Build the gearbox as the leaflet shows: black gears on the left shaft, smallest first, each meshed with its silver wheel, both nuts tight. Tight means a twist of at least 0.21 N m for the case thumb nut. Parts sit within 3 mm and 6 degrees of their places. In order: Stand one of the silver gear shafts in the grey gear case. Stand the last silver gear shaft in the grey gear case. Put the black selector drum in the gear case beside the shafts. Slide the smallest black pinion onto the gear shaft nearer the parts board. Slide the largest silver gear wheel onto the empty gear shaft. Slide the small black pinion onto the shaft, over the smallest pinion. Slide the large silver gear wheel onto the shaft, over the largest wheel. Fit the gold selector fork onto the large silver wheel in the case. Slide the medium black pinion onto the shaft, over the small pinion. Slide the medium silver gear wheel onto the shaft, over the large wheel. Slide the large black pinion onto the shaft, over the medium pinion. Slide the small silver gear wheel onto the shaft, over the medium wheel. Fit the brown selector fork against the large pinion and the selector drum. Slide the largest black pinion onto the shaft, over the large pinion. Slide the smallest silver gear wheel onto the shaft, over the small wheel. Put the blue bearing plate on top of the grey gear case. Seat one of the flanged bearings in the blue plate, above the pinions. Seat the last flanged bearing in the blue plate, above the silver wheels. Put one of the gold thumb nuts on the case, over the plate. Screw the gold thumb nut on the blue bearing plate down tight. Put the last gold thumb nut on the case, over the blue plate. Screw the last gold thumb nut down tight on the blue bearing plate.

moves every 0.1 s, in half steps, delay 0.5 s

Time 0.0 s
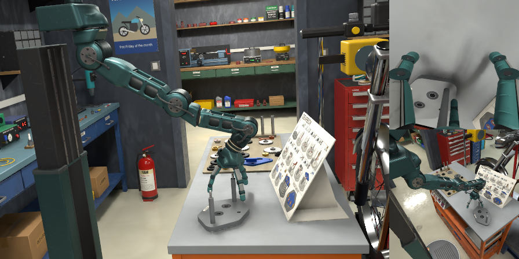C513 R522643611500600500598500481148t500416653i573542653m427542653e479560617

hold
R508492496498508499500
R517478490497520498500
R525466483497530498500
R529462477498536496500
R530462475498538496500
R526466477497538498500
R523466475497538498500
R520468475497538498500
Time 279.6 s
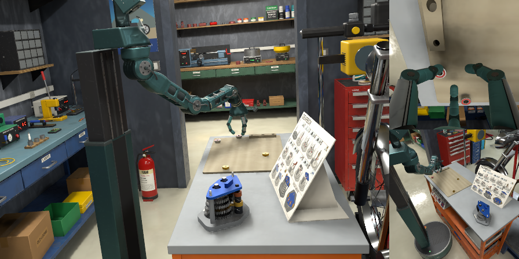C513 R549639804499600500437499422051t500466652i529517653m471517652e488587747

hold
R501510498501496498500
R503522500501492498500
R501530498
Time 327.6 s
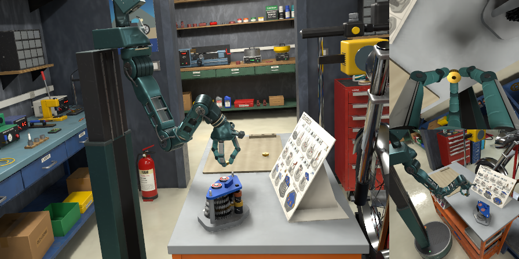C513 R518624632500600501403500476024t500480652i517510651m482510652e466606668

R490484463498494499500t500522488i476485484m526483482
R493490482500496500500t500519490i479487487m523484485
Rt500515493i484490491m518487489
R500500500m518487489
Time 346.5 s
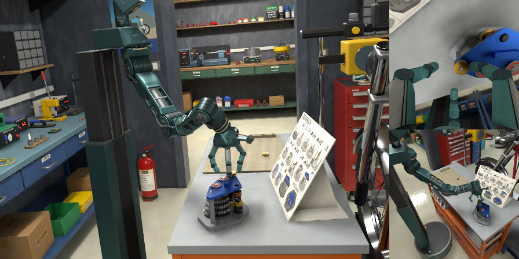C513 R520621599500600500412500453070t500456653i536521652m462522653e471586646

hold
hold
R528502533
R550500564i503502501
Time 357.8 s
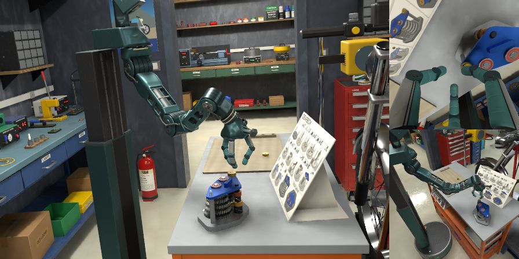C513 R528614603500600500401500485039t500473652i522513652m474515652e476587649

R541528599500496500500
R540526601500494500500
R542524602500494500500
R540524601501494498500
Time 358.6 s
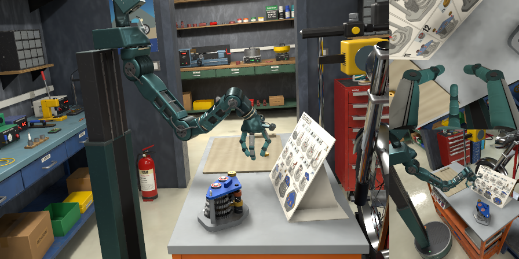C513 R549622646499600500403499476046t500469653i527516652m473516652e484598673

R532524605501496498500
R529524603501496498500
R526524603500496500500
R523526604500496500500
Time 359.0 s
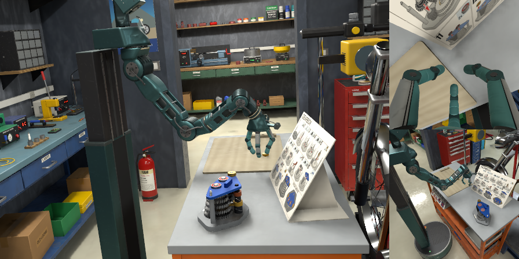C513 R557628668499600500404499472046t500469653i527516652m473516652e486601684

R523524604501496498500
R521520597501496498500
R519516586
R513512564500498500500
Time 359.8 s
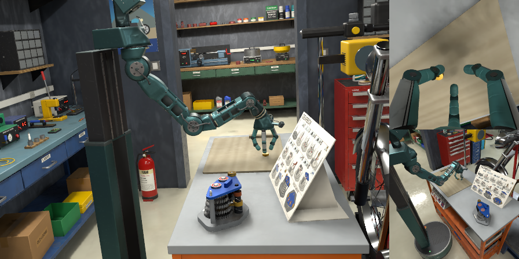C513 R568638713499600500406499466046t500469653i527516652m473516652e489601705

R500500500
hold
R500510500
R500524500
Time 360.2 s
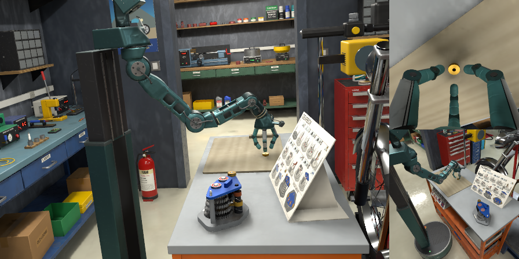C513 R571640723499600500406499466046t500469653i527516652m473516652e491599710

R498534499
R500534500
R500524500
R500510500
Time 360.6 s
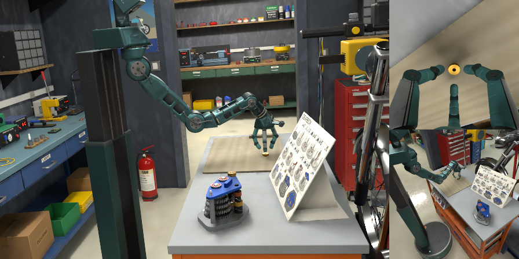C513 R571640723499600500406499466046t500469653i527516652m473516652e491599710

R500502500
Rt500503500i498499500m502499500
Rt500509500i493496500m507496500
R500498500t500505500i496498500m504498500
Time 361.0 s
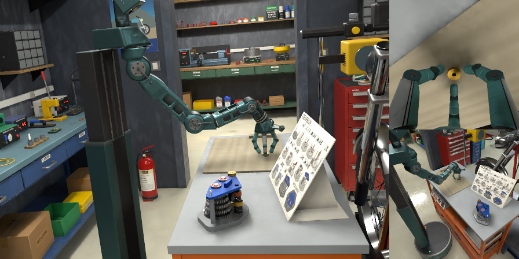C513 R571646723499600500406499466046t500469653i527516652m473516652e490600710

R500482497t500506500i496498500m504498500
R500466497t500505500i496498500m504498500
R501460498t500506500m504498500
R501466498t500506500i496498500m504498500
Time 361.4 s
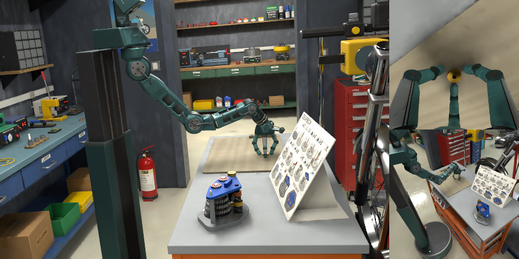C513 R571647723499600500406499466043t500471653i526515652m474515652e490600710

R501480498t500506500i496498500m504497500
Rt500506500i496498500m504498500
R500500500t500506500i496498500m504497500
Rt500506500i496498500m504497500
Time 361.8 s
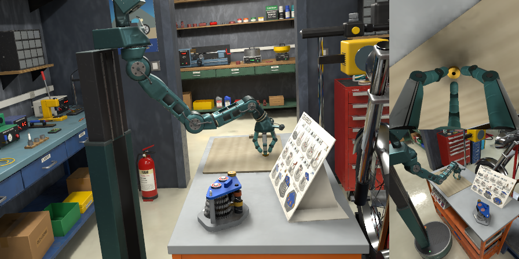C513 R570643723500600500406500466029t500479653i520512652m479512652e490600710

Rt500506500i496498500m505497500
Rt500506500i496497500m505497500
R499498502i496497500m505497500
Ri495497500m505497500
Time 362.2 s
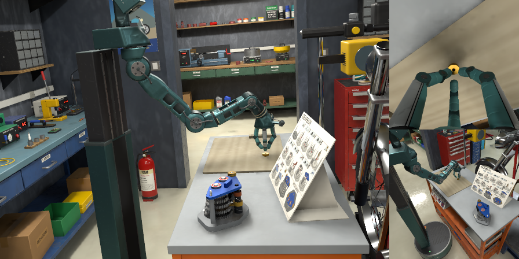C513 R571639722499600500406499466017t500487653i516509652m484509653e491599710

R499498502i495497500m505497500
Ri495497499m506497499
Rt500503498i497498498m504498498
Rt500511494i487493492m514492491
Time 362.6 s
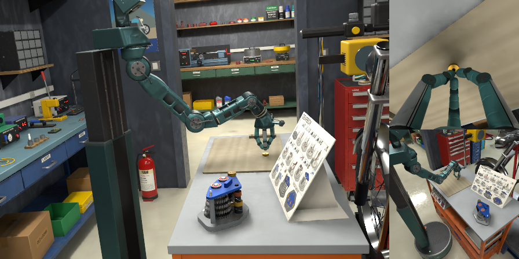C513 R571639722499600500406499466004t500494653i512507653m489506653e491599710

Rt500520488i477487483m524486482
Rt500515490i481489486m520489485
Rt500499497i497498495m504498494
Rt500478501i514508500m486508499
Rt500474501i520512501m479512500
Rt500480500m481511502
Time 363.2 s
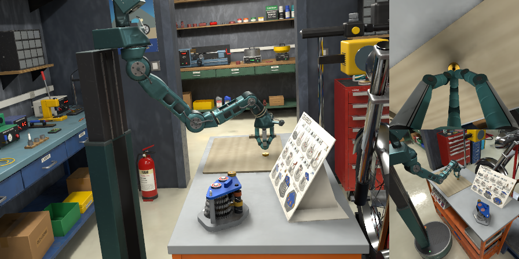C513 R570639723499600500406499466000t500495653i507504652m493504653e491599710

Rt500492499
hold
hold
hold
hold
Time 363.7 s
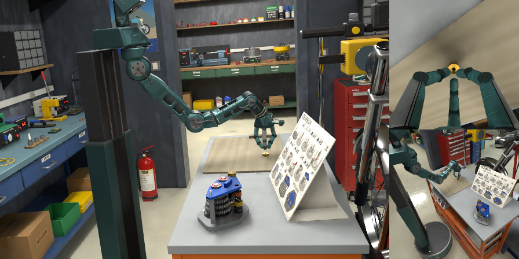C513 R570639723499600500406499466024t500477653i516510651m484509651e491599710

R500518500
R500536500
R499542502
R499534502501500498500
R500520500
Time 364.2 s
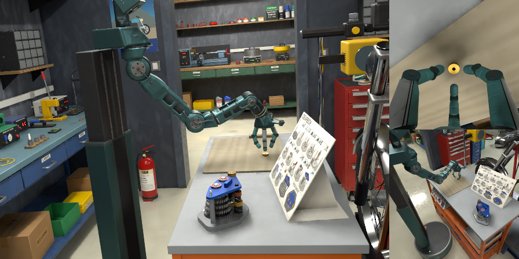C513 R570639723499600500406499466046t500469652i527515652m473516652e491599710

hold
hold
Rt500502500i498499500m502499500
Rt500508500i493496500m507496500
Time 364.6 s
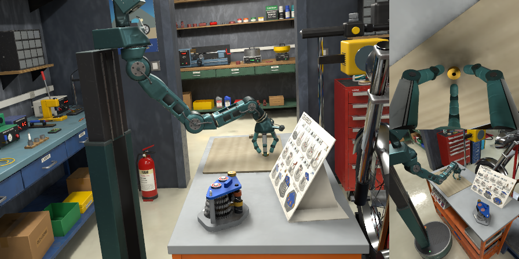C513 R570646723499600500406499466046t500469652i527515652m473516652e490600710

Rt500511500i490494500m510494500
Rt500512500i490494500m510494500
Rt500503499i496498498m504498498
Rt500509495i488493493m512493493
Rt500517490i477487485m522487486
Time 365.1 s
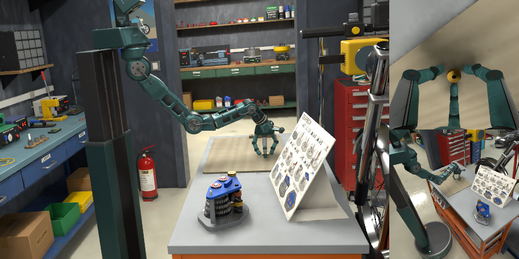C513 R570647723500600500406500466045t500469652i526515652m473516652e489601710

Rt500519490i476486485m523487486
R500496500t500514494i481489490m518490490
R498480499
R498464499
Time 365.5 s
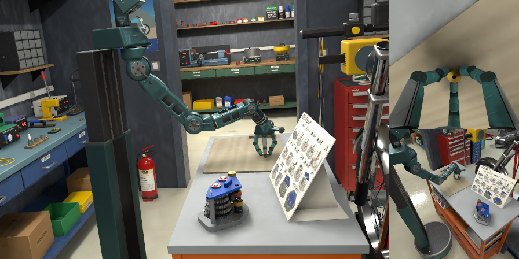C513 R570647723500600500406500466026t500479653i519511653m481511653e489601710

R500460500
R502464501
R502478501
hold
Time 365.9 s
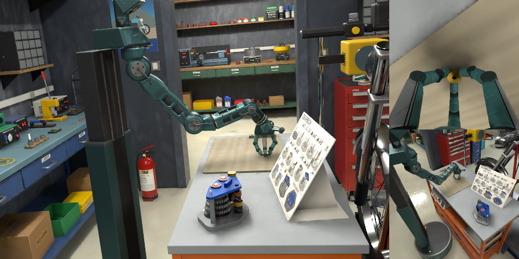C513 R570647723500600500406500466024t500480651i518510651m482510651e489601710

hold
R491494479500502500500
R481486454500506500500
R469482428500512500500
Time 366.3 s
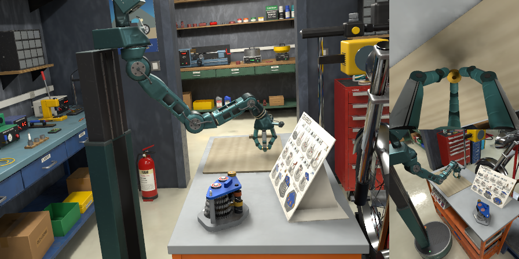C513 R570640723500600500406500466024t500480651i518510651m482510651e491600710

R460478412500514500500
R455476403499514502500t500515492i480488488m519489489
R456476401499514502500t500517491i477487486m522488487
R461476400499516502500t500519490i475485484m525486485
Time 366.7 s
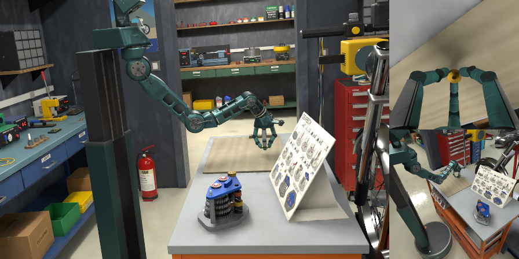C513 R570638721500600500406500466024t500480651i518510652m482510651e490600709

R461476400500516503500t500520489i473484482m526485483
R461478400500516503500
R460480402500516500500
R457476402500514500500t500514493i480488488m519489489
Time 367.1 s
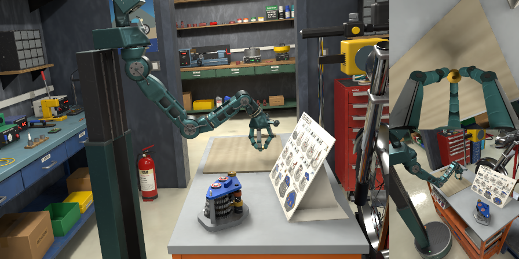C513 R562634704500600500403500475024t500480651i518510651m482510651e485604702

R457474402499514502500t500513494i481489489m518490490
R456474401499516502500
R455478403499516502500
R456478401499516502500
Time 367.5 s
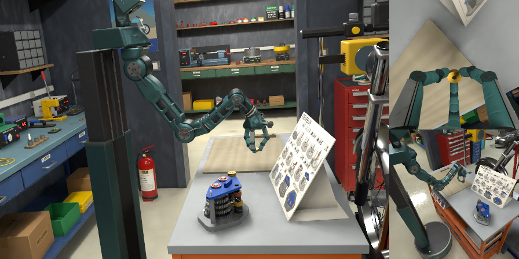C513 R553629682500600501401500487023t500481651i518510651m483510651e481606693

R457476399500514500500
R455478398500514500500
R454482397499516502500
R454480397499516502500
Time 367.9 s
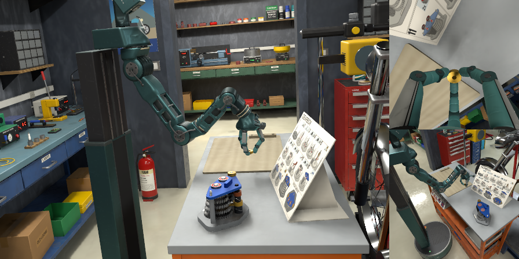C513 R544624661500600501400500498024t500480651i518510651m482510651e478606683

R455476398498516499500
R455478403498516499500
R455482405499514502500
R455484405499514502500
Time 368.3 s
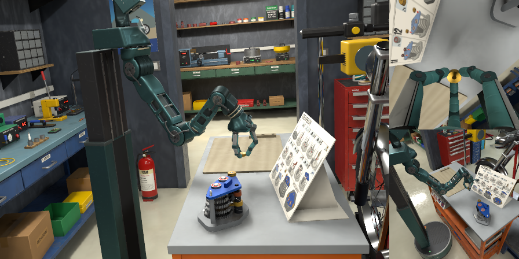C513 R534619639500600501400500509024t500480651i518510651m482510651e476603672

R453484404500516500500t500515493i480488488m519490490
R453488401498516499500t500517491i477486485m522488487
R451494400497516500500t500519490i475485483m525487485
R451500400499514502500t500520489i473484482m526486484
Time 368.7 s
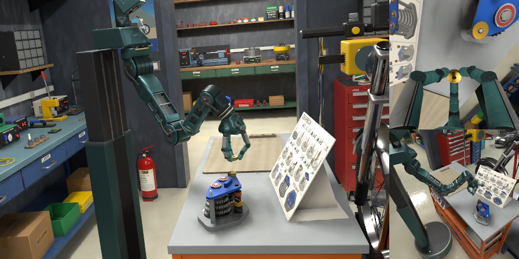C513 R524615617500600501402500522024t500480651i518510651m482510651e473598660

R452504403500514500500
R455510413498514499500m526486484
R463514426497512500500
R473512446497508500500
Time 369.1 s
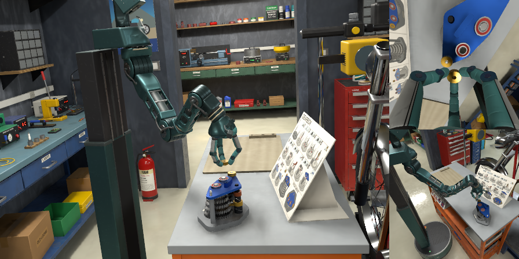C513 R514611596500600501405500532023t500480651i518510651m482510651e469591648

R483508465498506499500
R493506485
Rt500514493i480488488m519490489
R502500501t500513494i481489489m518491490
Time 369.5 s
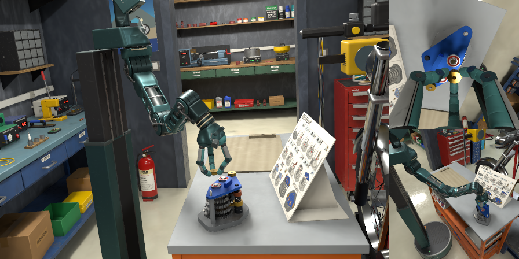C513 R504613575500600502409499542023t500481651i517510651m483510651e464582638

hold
R500500497
R500500483
R502500467
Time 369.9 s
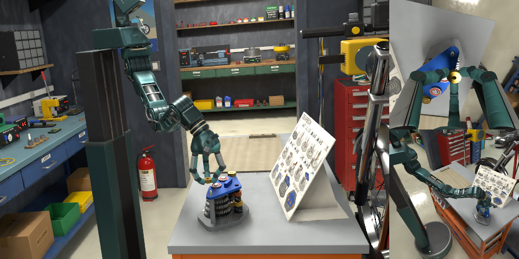C513 R499615567500600501412499547023t500481651i517510651m483510651e462577634

R506500458t500515493i480488488m519490489
R507502460t500517491i477486486m522488487
R504506474t500520490i475485484m525487485
R501510488t500520489i474484482m526486484
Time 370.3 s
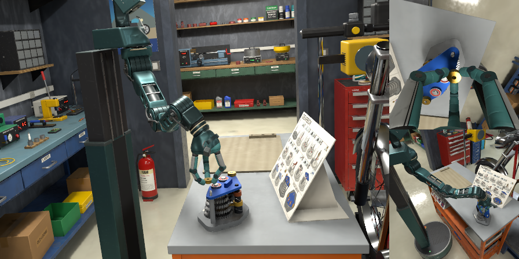C513 R499615566500600501412500547024t500480651i518510651m482510651e462577634

R500512497t500518491i476486485m523488486
R500514500t500514494i481489490m518491491
R499516502m518491491
R497516500i481489489m518491490
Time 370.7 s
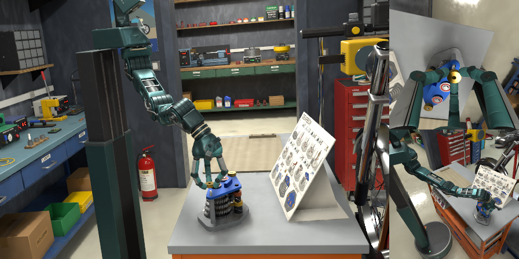C513 R500616558500600501412499547023t500480651i517510651m483510651e463565628

R497512500t500515493i480488488m519490490
Rt500518491i477486486m522488487
Rt500520490i475485484m525487485
Rt500521489i474484483m526486484
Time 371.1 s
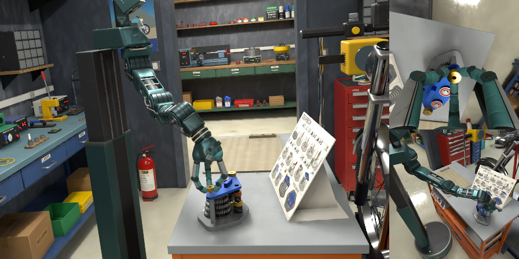C513 R500618557500600501412500547024t500480651i518510652m482510651e463563627

R496500502500502500500i474484482m525486484
R497500500500514500500m525486484
R497500500500528500500
R497500500499536502500
R497500500499538502500
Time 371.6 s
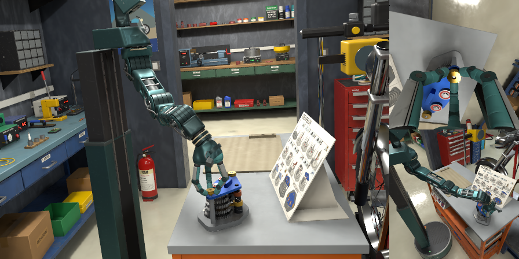C513 R500620557500600500412500547023t500480651i517510651m483510651e463563628

R497500500500540500500
R496500499500540500500
R497500500500534500500
R497500500500528500500t500516492i480488488m520489489
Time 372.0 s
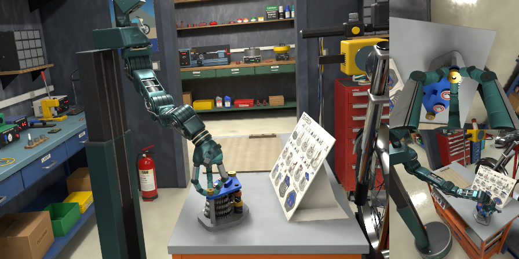C513 R500620557501600500417500555023t500480651i517510651m483510651e463566629

R497500500502516501500t500506498i493496497m507496497
Rt500499500i501500500m499500500
Rt500499500
R497498500t500498500i501501500m499501500
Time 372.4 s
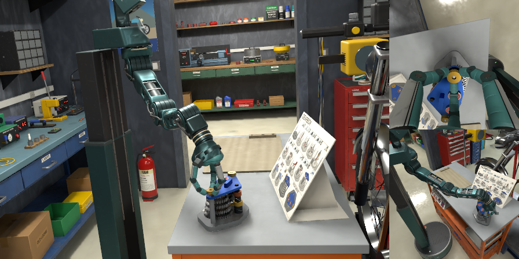C513 R500620557501600500436500577023t500480651i517510651m483510651e465571632

R497494500500490500500t500498500i502501500m499501500
R497490500500480500500t500495500i505503500m495503500
R496490502498472499500t500488500i510506501m489506500
R498492503498468499500t500483500i514508501m486508500
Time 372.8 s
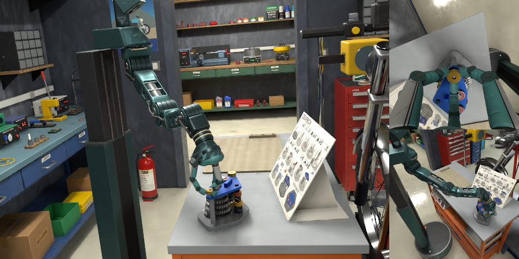C513 R500620557500600501447500585026t500479652i518510652m481511652e466571632

R498498503500466500500t500485500i514508500m486508500
R498502503500466500500i510506500
R496508502500472500500
R495510506500480500500
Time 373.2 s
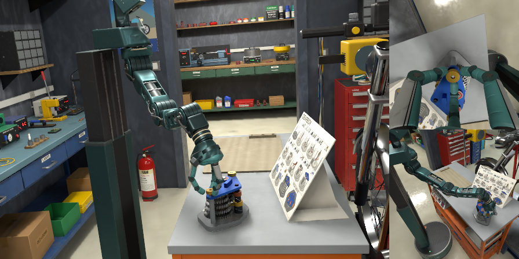C513 R500619557500600501441499581032t500475652i521512652m479512652e465571632

R489506529500488500500
R480502555
R476500564
R477498535
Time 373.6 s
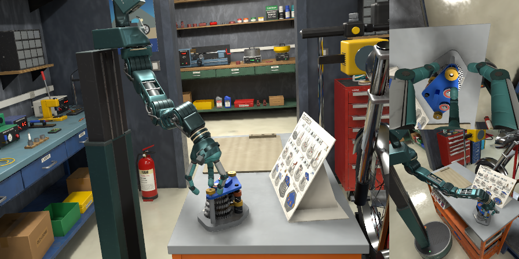C513 R499619558500600500423500563068t500457652i536521652m463521652e463570631

R481500496
R495500466
R498502452
R478500452499504502500t500497501
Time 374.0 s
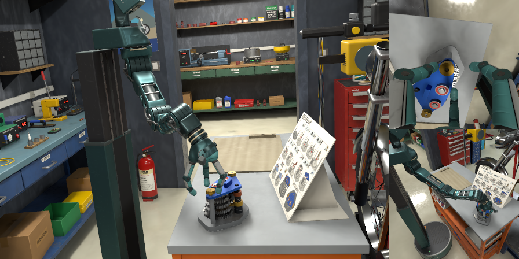C513 R497620563500600499417500555071t500455652i538522652m462522652e461578634

R451502459t500499500
R446504468t500506500
R466502478t500511499
R532496494t500508499
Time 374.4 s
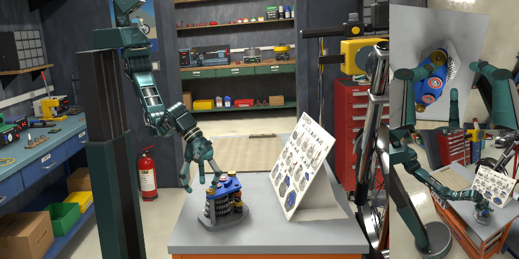C513 R494620567500600501416500554069t500459652i538522652m462522652e459581636

R580500509t500502500
R564504531t500499500
R513504554
R478502561t500499500
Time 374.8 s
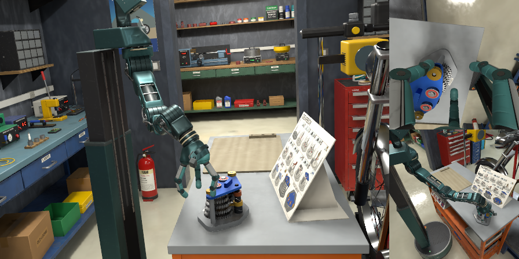C513 R489621558500600501416499555075t500450653i538522652m462522652e456575631

R469498532
R475498497
R494500468
R499500450
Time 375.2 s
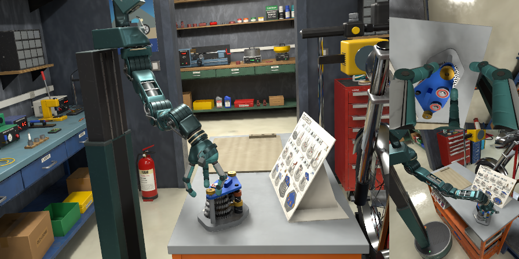C513 R498620560500600500417500556071t500457652i538522652m462522652e462573631

R475500452
R449500465t500502500
R447500474t500507500
R472498484t500511499
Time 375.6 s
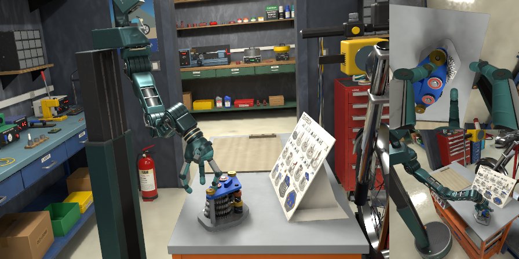C513 R494620568500600500417500555072t500455652i538522652m462522652e459583637

R535496496
R580500509t500501500
R558502532t500498500
R509502556
